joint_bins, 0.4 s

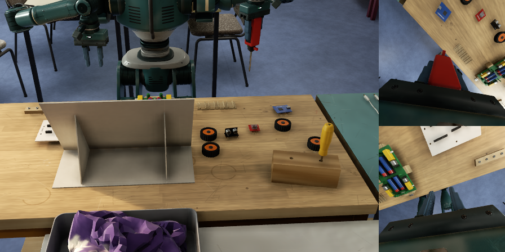R joints 86 54 -70 126 -82 105 -101, 354 -198 197, 0 0 -100, -11 -99 0, 36. L joints 42 96 -13 128 -67 110 75, 275 376 264, 0 0 -100, 58 -81 0, 42. Torso joints 404. Base. Camera 1806 93 844, -84 3 -54, 3 100 0

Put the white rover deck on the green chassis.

126 134 114 109 114 118 154 79 127 131 126 129 128 124 126 74 130 128 128 128
